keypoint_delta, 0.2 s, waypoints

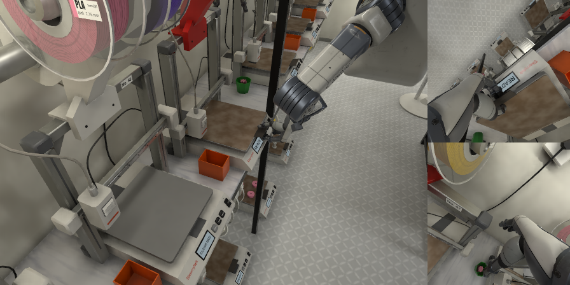R 52 336 1110, 0 100 0, -91 0 42, 96, tips 15 -12 123, 21 106 124, 4 106 125, -13 107 122, -28 104 102. L 163 678 822, -83 31 47, -28 -95 13, 17, tips 15 -31 125, 23 -62 126, 6 -63 125, -10 -40 66, -22 -39 59. Camera 682, -1 67 75, 100 2 0

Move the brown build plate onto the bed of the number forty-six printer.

R500500500 L500500500503509499498491501t500495500i500506500m500505500r500500500l500500500
